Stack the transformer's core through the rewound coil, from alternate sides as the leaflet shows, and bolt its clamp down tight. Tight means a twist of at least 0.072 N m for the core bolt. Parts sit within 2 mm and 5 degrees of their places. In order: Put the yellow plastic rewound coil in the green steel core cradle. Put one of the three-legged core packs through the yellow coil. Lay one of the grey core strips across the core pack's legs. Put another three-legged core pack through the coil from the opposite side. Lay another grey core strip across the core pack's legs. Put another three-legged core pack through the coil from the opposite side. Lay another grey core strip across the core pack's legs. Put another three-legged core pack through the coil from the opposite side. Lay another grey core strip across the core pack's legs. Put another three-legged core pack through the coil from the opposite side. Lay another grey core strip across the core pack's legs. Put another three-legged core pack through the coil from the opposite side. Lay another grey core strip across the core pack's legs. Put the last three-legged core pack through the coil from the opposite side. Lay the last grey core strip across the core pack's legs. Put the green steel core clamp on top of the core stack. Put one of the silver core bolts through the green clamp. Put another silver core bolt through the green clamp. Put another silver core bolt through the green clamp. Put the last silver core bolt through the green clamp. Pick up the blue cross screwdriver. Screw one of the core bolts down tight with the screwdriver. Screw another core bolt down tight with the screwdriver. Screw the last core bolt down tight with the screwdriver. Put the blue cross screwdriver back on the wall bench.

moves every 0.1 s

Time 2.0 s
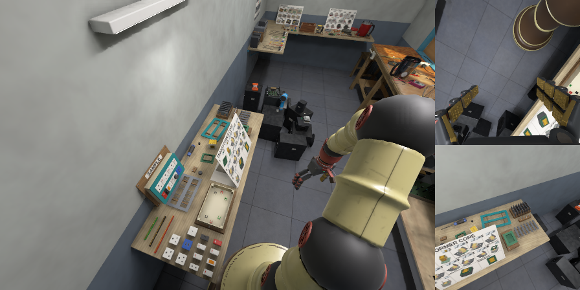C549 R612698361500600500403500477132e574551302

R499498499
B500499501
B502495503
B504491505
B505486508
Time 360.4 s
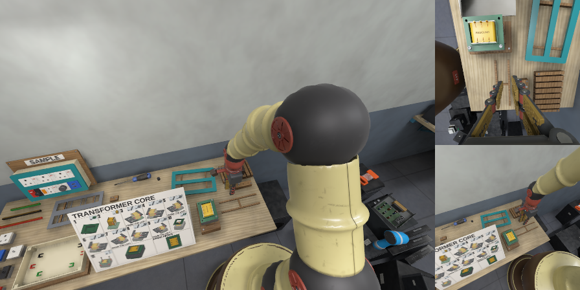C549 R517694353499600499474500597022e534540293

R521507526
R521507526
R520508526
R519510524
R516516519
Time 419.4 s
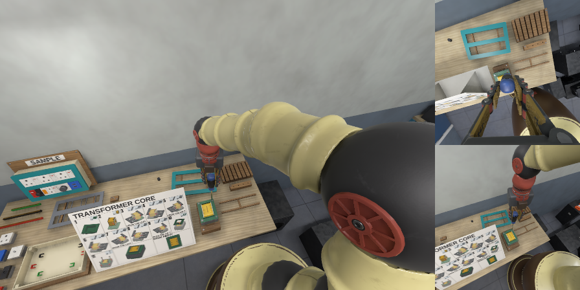C549 R494659343500600501600500500031e538532266

R502501496
hold
R501501496
R501501496
hold
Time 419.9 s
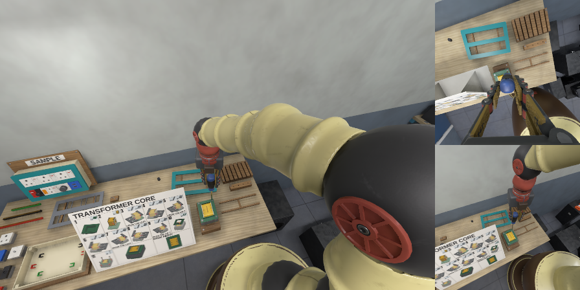C549 R494659342500600502600500500031e538532265

R502501497
hold
hold
R501501499
R501500500498504500500
R501500500499520500500
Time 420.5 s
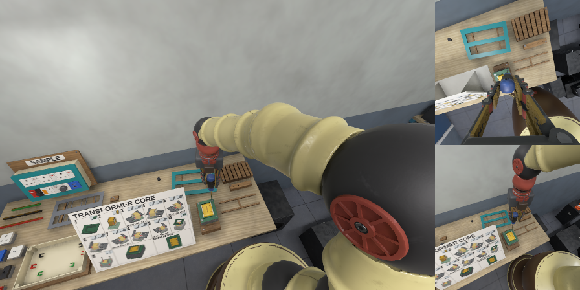C549 R494659343501600501600500498031e538532266

R502501500499537501500
R502501499500546501500
R501501498500549501500
R501501498500549500500
R501501499500549500500
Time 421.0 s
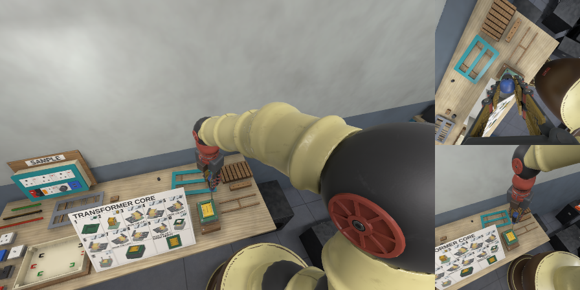C549 R494659343501600501571500430031e538532266

R501501499500549501500
R502501499500549501500
R502501499500549501500
R502500500500546501500
R501500499500530500500
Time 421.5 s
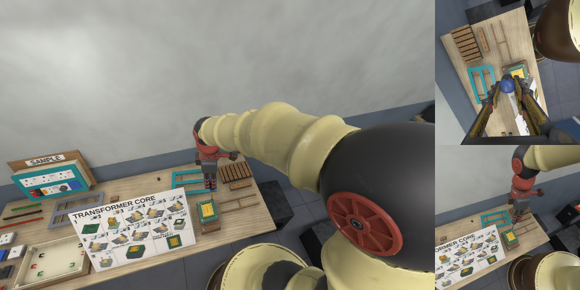C549 R494659342501600500493500400031e538532266

hold
hold
hold
R502500499500519501500
R502500500500539501500
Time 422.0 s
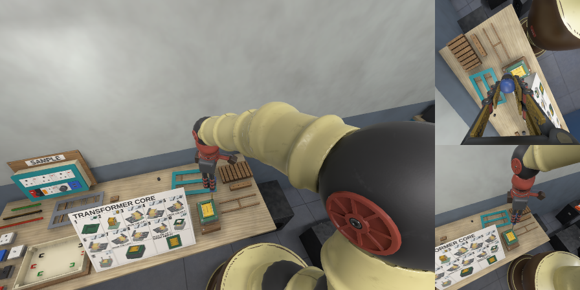C549 R494659342501600500474500403031e537532266

R502500500500548500500
R502500499500549500500
R502500499500549500500
R502500498501549500500
R502500499500549500500
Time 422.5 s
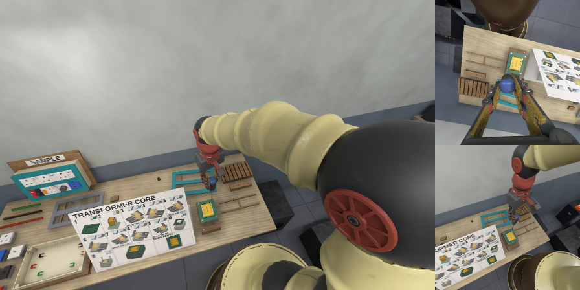C549 R494659342500600500409500458031e538532267

R502500499500549500500
R501500499500549500500
R501500499500546500500
R501500498500529500500
R502500499500512500500
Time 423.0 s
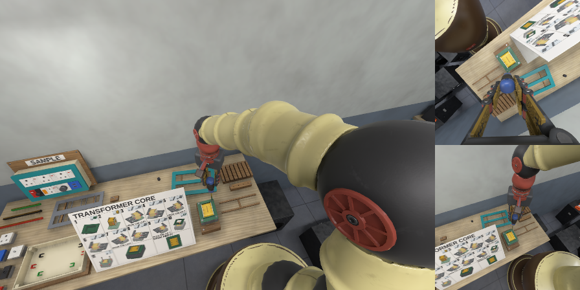C549 R494659343500600499405500532031e537532267

hold
hold
R502500498501519500500
R502499498501538500500
R502499498500548500500
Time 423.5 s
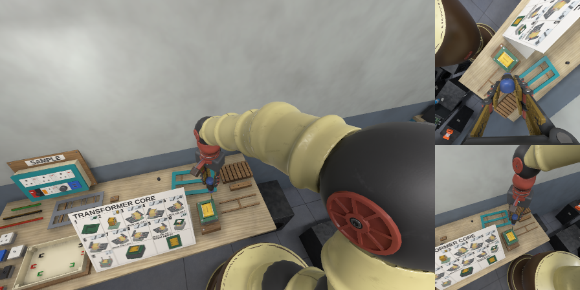C549 R494659342500600500418500557031e538532266

R501499499500548500500
R501499499500548500500
R501499499500548500500
R501499499500549500500
R501499499500549500500
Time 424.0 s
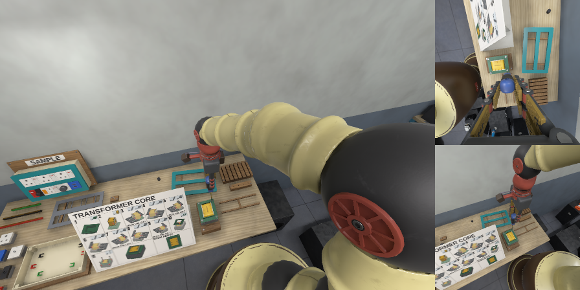C549 R494659342500600500491500600031e538532266

R501499499500548500500
R502499499500545500500
R502499499500529500500
R501499499500512500500
hold
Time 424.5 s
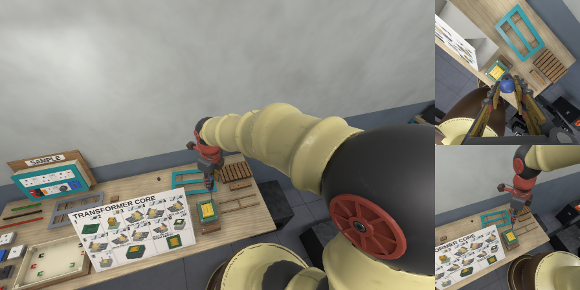C549 R494659343500600501550500587031e538532266

hold
R502497500
R502495499
R502493499
R501493499
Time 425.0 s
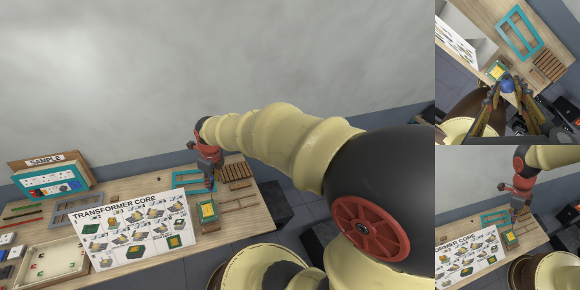C549 R494658342500600500550500586031e538532265

hold
R501497500
hold
hold
R501498498500478500500
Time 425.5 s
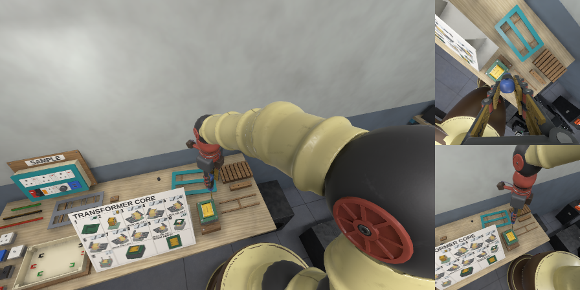C549 R494657343500600500550500587031e538532265

R501498498500456500500
R501498499500446500500
R501498500499446500500
R501499499499446500500
R502499499500446500500
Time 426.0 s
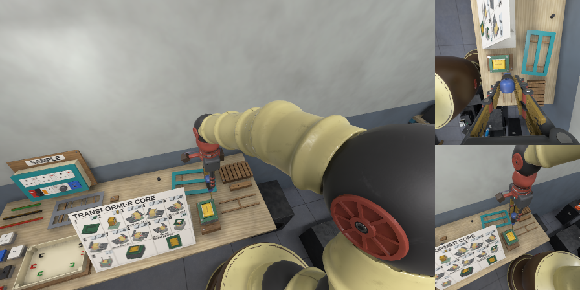C549 R494657342500600500465501594031e538532266

R502498499500446501500
R501498499500446501500
R501498499500445500500
R501499499500445500500
R502499499500445500500
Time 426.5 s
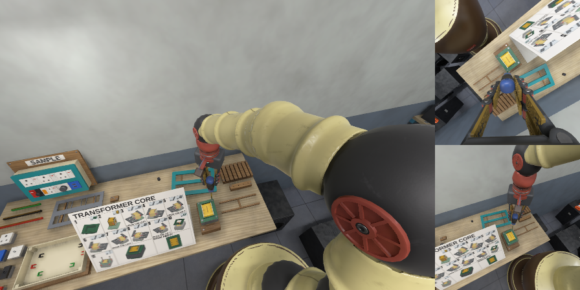C549 R494657342500600500403500523031e538532265

R502499499500446500500
R502498499500446500500
R501498499500446500500
R501498499500445500500
R501498499500445500500
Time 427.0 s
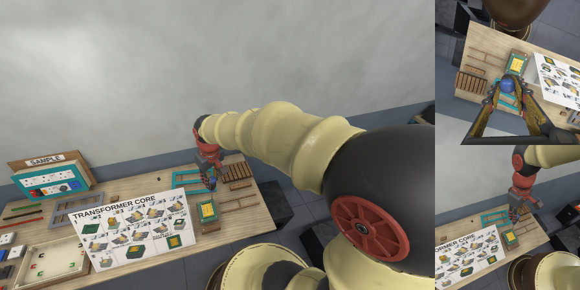C549 R494657342501600499427500432031e538532265

R501498500500446500500
R502498500500446500500
R502499499500445500500
R501498499500445501500
R501498499500446501500
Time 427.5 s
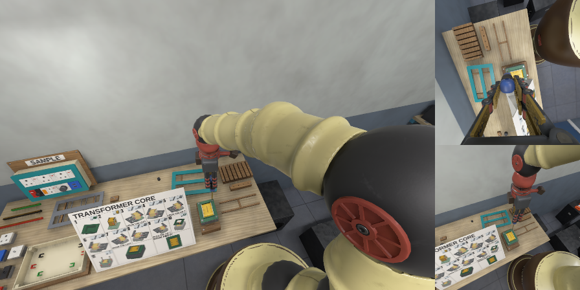C549 R494657342501600500516500401031e538532265

R501498500500446500500
R501499499500445500500
R501498499500449500500
R502498499500467500500
hold
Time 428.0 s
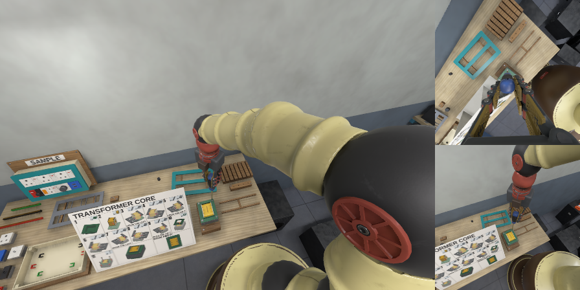C549 R494657342501600500586499448031e538532265

hold
hold
R501501500
R501503500
R501505500500499501500
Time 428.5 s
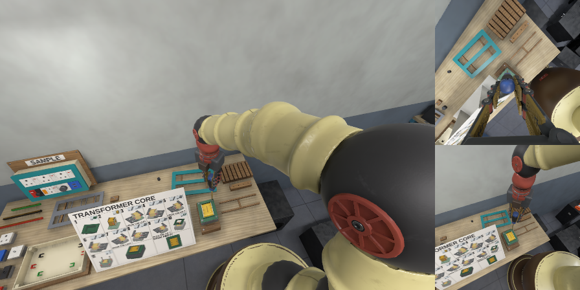C549 R494658343501600500586499450031e538532266

R501504500
R502502499
hold
R501501499
hold
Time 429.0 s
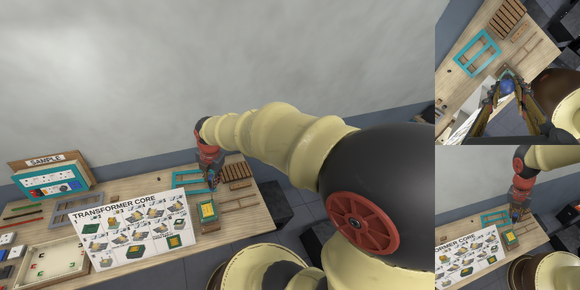C549 R494659343500600500587500450031e538533267

R501501499500504500500
R501501499501522500500
R501501499501542500500
R501501499500553500500
R501501499500555500500
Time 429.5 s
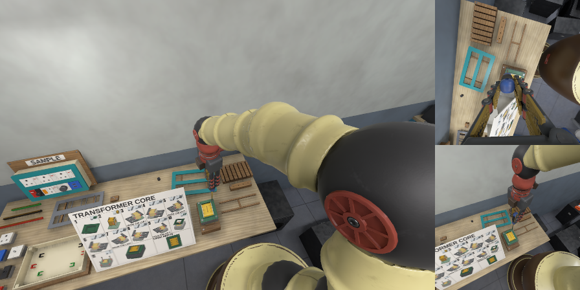C549 R494659343501600500544500410031e537533267

R502501499500555500500
R502501499501555500500
R502501499501555501500
R501501499500555500500
R501501499500555500500
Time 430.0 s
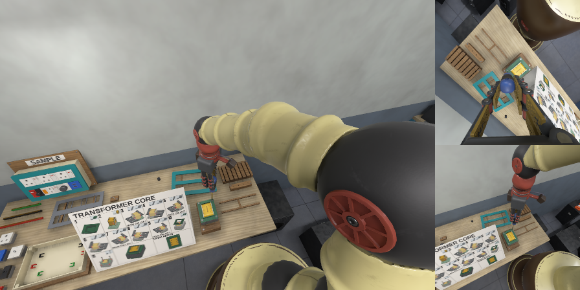C549 R494659343500600499451500413031e537533267

R501500499500555500500
R501500499501556500500
R501501499501556500500
R501501499501555500500
R501501499501555501500
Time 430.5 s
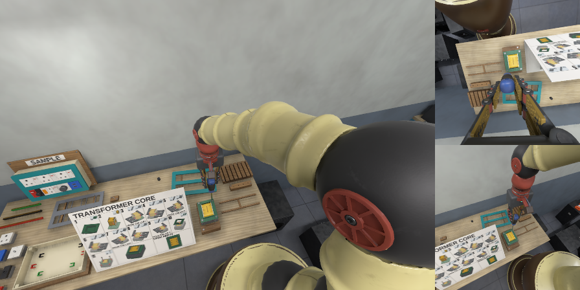C549 R494659343500600499400500493031e537533267

R502501499501555501500
R502501499500555500500
R501501499500555500500
R501501499500556500500
R501501499501556500500
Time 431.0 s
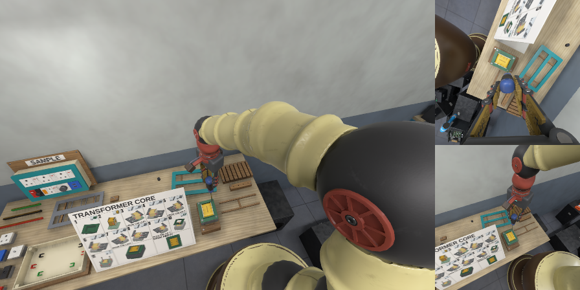C549 R494659343500600499439501579031e537533267

R502500499501555500500
R501501499501555500500
R501501499500555500500
R501500499500555500500
R501500499500552500500
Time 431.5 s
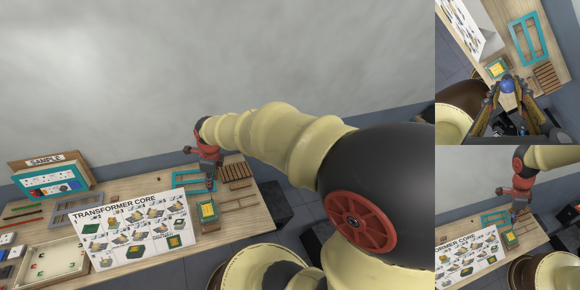C549 R494659343500600500531500595031e537533267

R501500499500534500500
hold
hold
hold
R501496499
R501492499501497500500
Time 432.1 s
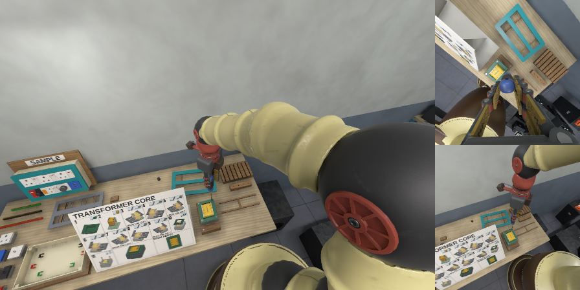C549 R494659343500600500549500587031e538533266

R501492499500479500500
R502495498500459500500
R502498499500448500500
R501499499500446501500
R501499499500445500500
